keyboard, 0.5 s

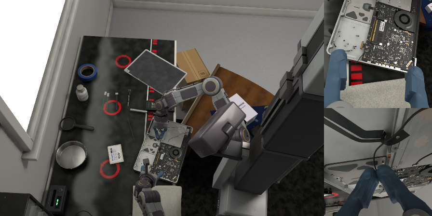R 47 1455 738, -6 81 -58, 99 0 -11, 0. L 10 1337 500, 21 70 69, 96 0 -29, 72. Base. Camera 1491, 4 85 53, 100 -4 0

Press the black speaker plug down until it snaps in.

R> d2 r12 s4 q1
